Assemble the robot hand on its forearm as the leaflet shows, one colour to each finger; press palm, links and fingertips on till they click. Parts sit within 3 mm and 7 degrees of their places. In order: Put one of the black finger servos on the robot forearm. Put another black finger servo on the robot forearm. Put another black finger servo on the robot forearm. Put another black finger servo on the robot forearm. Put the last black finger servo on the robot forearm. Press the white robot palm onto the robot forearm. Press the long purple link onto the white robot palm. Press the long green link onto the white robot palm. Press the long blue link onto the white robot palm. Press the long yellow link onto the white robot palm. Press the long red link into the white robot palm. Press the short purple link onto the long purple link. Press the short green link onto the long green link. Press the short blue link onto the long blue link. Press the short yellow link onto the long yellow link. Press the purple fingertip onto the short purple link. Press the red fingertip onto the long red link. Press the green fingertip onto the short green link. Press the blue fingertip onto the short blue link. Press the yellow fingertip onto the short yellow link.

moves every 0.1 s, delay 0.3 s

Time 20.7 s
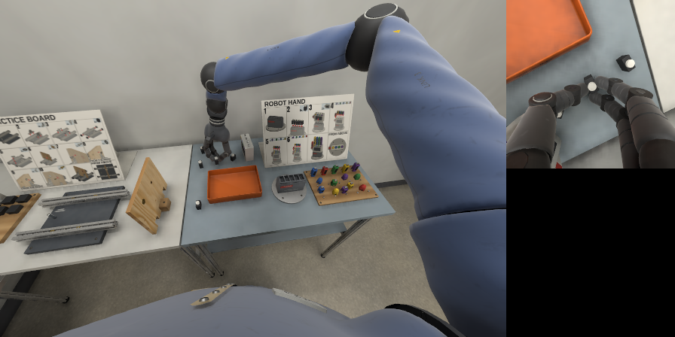C549 R458645393487599491407490536004t500486676i515516678m485508677e568526366

R499502499501501499500
R499503499501502498500
R499504499501502498500
R499504499
R499503499
R499502499
R499502499
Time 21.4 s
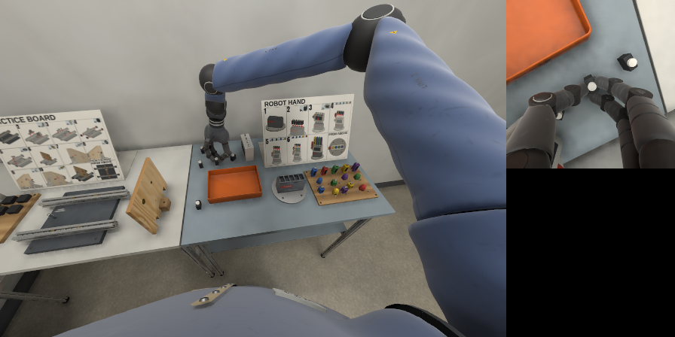C549 R458647393488599493408492538004t500486676i515516678m485508677e567527367

R499499499
hold
hold
hold
hold
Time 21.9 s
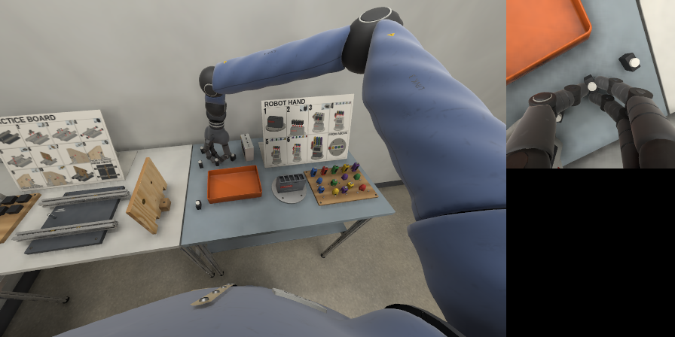C549 R458647394488599493408492538004t500486676i515516678m485508677e566528367

hold
Rt500506498
R498499499t500503499i500495498m500499500
Rt500499500i500501500m500501500
R499499499t500498500i500502500m500502500
Rt500497500i500503500m500503500
Rt500496500i500503500m500505500
Rt500495500i500505500m500510501
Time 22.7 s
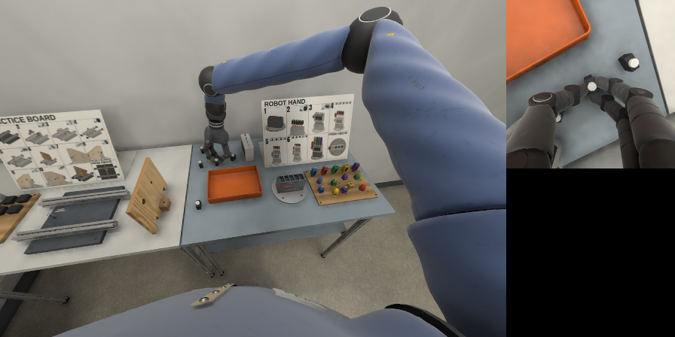C549 R458647393489599493408492538006t500485676i515517678m485508677e566528367

Ri500503500m500509501
Ri500501500m500507501
Ri500499500
Rm500502500
Rt500499501
